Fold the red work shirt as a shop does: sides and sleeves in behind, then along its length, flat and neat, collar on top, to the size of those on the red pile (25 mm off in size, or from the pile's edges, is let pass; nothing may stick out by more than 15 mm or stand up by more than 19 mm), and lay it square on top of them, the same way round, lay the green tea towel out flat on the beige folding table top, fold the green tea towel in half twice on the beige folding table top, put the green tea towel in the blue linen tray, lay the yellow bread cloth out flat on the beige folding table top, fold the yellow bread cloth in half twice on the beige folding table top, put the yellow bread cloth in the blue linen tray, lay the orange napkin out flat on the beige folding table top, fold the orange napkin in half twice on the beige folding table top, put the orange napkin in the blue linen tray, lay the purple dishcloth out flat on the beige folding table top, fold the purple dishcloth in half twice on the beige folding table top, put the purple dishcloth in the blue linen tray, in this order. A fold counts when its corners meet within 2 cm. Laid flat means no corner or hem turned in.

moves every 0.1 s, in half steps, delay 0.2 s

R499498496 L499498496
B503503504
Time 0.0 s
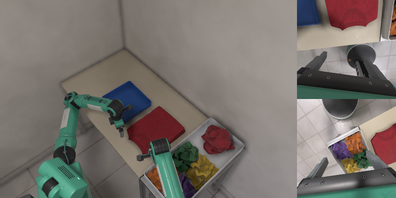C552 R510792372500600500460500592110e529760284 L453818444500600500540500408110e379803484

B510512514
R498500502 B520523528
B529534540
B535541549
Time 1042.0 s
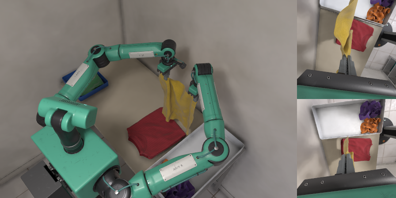C552 R554754455500600500431500428002e556719366 L517753492500600500431500428002e423718500

B501520507
B501510504
B505510505
B511520510
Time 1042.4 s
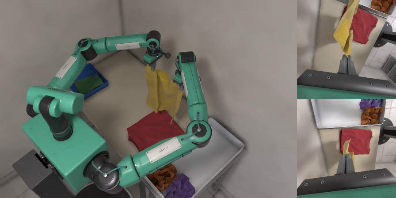C552 R542754469500600499433500426002e549719376 L504753504500600500433500426002e414718507

B517534517
R483500523498500498500 B522545523
B526553527
B528556528
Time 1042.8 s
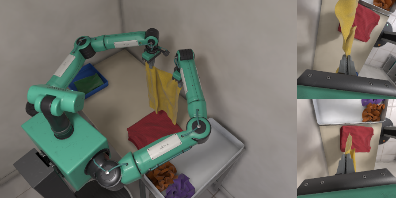C552 R537754481499600501435500424002e543719398 L497753516499600501435500424002e401718521

B527556528
B526554528
B523547524
B519539520
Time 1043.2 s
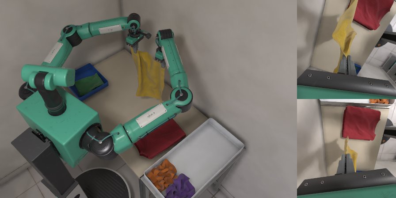C552 R517754515500600499441499419002e533719424 L475754547500600500441500419002e384718539

B514528515
B508515508
hold
hold
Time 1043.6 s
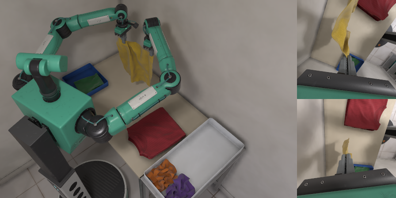C552 R500754540500600499446500416002e522719450 L455754569500600499446500416002e366718556

hold
hold
hold
hold
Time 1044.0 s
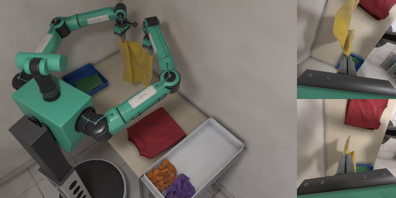C552 R502754538500600500446500416002e522719450 L457753567500600500446500416002e366718556

hold
hold
R501496492
hold
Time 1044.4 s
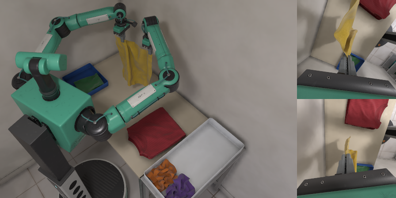C552 R500754540500600499446500416002e522719451 L456754569500600500446500416002e366718556

hold
hold
hold
hold
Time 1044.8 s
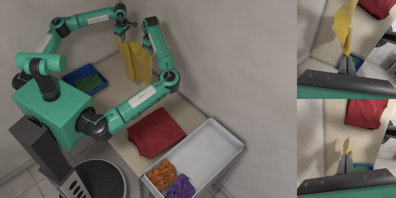C552 R501754539500600500446500416002e522719451 L457753568500600500446500416002e366718556

hold
hold
hold
hold
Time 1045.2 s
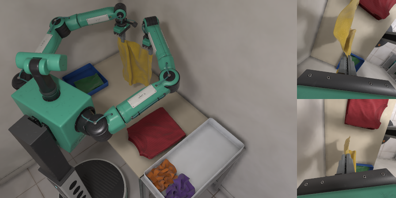C552 R501754539500600500446500416002e522719451 L456753568500600500446500416002e366718556

hold
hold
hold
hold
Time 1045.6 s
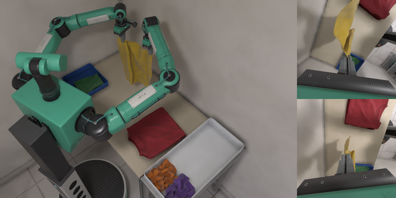C552 R501754539500600500446500416002e522719451 L456753568500600500446500416002e366718556

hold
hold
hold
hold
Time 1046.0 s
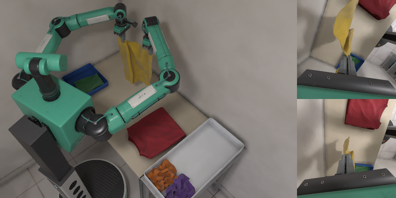C552 R501754539500600500446500416002e522719451 L456753568500600500446500416002e366718556

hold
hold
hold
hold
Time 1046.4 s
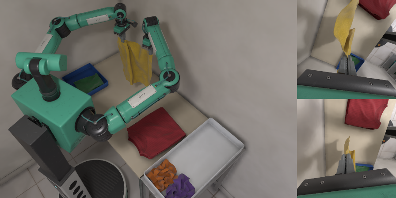C552 R501754539500600500446500416002e522719451 L456753568500600500446500416002e366718556

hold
R498500498
R498506498e495510507 L498504498e506510499
R498516498e495522507 L498518498e506522499
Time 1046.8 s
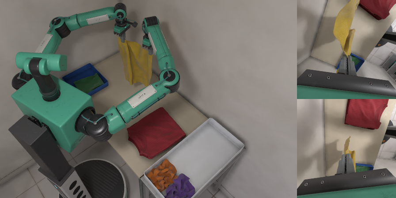C552 R501754539500600500446500416002e522719451 L456753568500600500446500416002e366718556

R498530498e495536507 L498532498e506536499
R498542498e497544506 L498544498e506546499
R498554498e499552506 L498554498e504552501
R498546498e499546506 L498546498e506548499
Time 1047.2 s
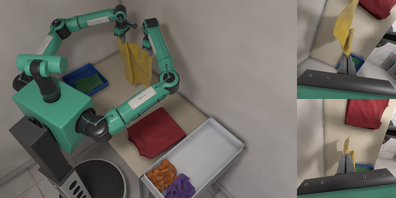C552 R501758539500600500446500416002e522723451 L456757568500600500446500416002e366722556

R497540496e497542506 L498538498e506544499
R497536496e497542506 L497536496e506542497
R497540496e497544506 L497540496e506544497
R498540498e495544507 L498540498e508544497
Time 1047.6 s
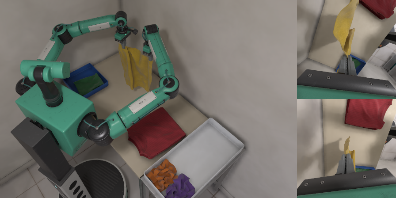C552 R501769539500600500446500416002e522734451 L457768568500600500446500416002e366733556

R498544498e495548507 L498544498e506548499
R498542498e497548506 L498542498e506550499
R498538498e497544506 L498538498e506544499
R498536498e497542506 L498536498e506540499
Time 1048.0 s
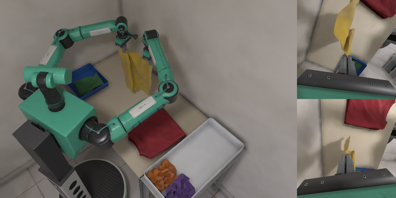C552 R501777539500600500446500416002e522741451 L456776568500600500446500416002e366740556

R497534496e495538507 L497534496e506538497
R498524498e493536507 L497524496e508538497
R498510498 L498512498
L498500498
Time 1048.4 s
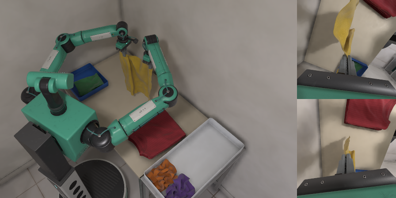C552 R501785539500600500446500416002e522750451 L456785568500600500446500416002e366748556

hold
hold
hold
hold
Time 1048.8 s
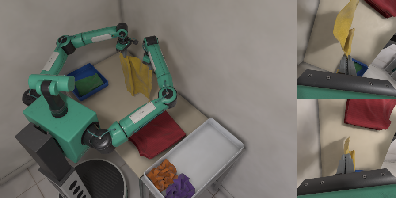C552 R501787539500600500446500416002e522752451 L456786568500600500446500416002e366751556

R498500498
hold
hold
hold
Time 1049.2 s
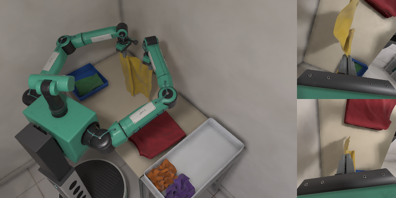C552 R501787539500600500446500416002e522752451 L456786568500600500446500416002e366751556

hold
hold
hold
hold
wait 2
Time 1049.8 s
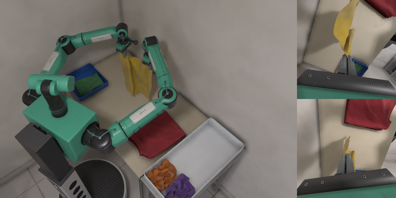C552 R501787539500600500446500416002e522752451 L456786568500600500446500416002e366751556

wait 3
R500498498 L496498501
R501498496 L490498503
R503498494 L488498504
R503498494 L488498504
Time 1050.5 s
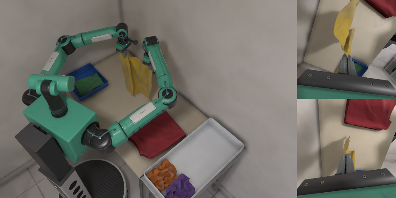C552 R501787539500600500446500416002e522752451 L456786568500600500446500416002e366751556

R503498494 L488498504
R503498494 L487498506
R503498495 L487498506
R503498495 L486498504
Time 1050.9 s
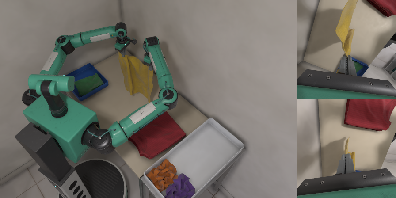C552 R502787538500600500446500416002e523752450 L454786569500600500446500416002e364751557

R505498493 L486498504
R505498493 L488498504
R505498493 L488498504
R503498495 L488500504
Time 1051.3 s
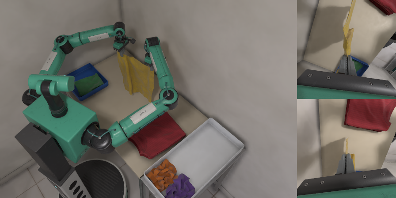C552 R503787538500600500446500416002e523752449 L452786571500600500446500416002e362751557

R503498495 L487500506
R503498494 L487498506
hold
R496498499 L501498496
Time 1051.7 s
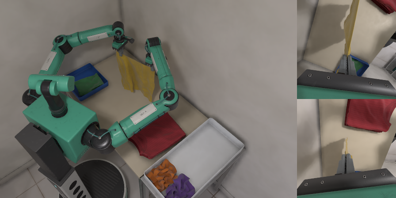C552 R505787537500600500446500416002e524752448 L450786572500600500446500416002e359752558

hold
hold
R500498498
hold
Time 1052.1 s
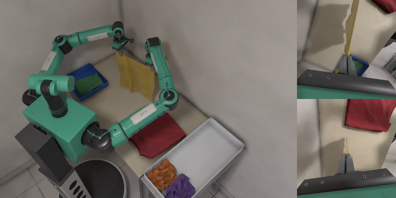C552 R504787537500600500446500416002e524752448 L450786572500600500446500416002e360752558

hold
hold
hold
hold
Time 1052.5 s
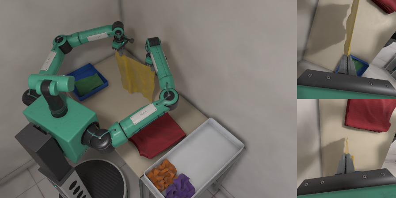C552 R504787537500600500446500416002e524752448 L450786572500600500446500416002e360752558

hold
hold
hold
hold
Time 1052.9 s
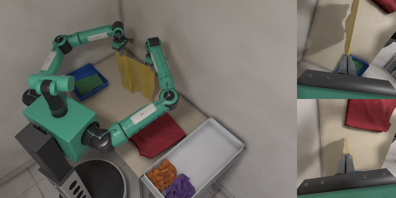C552 R504787537500600500446500416002e524752448 L450786572500600500446500416002e360752558

hold
hold
hold
hold
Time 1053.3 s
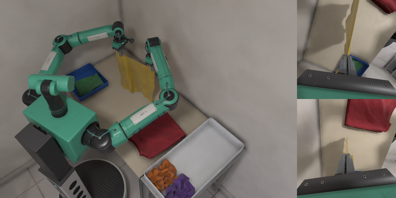C552 R504787537500600500446500416002e524752448 L450786572500600500446500416002e360752558

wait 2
R491498493 L491498495
R484498484500498500500 L484498488500502500500
R470498472500494500500 L473498479500504500500
R458498461500492500500 L464496471500504500500e466490505
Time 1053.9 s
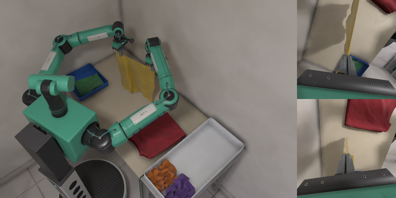C552 R504787537500600500446500416002e524752448 L450787572500600500446500416002e359752558

R447496453500492500500e509494481 L455498464500506500500e454478504
R440496446500490500500e507476475 L450498458500506500500
R434498442500490500500 L446500457500508500500
R434500444500490500500 L445500455500508500500
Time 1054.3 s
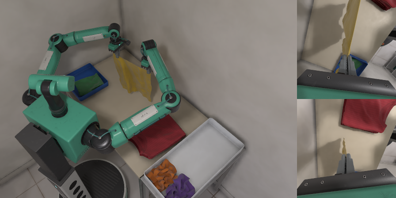C552 R496787530500600500450500413002e526752444 L443786567500600500443500417002e352749559

R436500446498490500500 L448498457500508500500
R436500444498490500500 L449500454498508500500
R436498444500490500500 L449500454498508500500
R434498442500488500500 L447500455500506500500
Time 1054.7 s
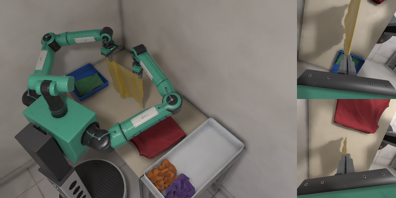C552 R483787519500600500457500410002e528749439 L432787558500600501439501421002e341749560

R434498442500488500500e499488496 L448498457500506500500
R434498444498490502500 L448498457500508500500
R436498442498490502500 L450500456498508500500
R436500442500490500500 L450502458498506502500
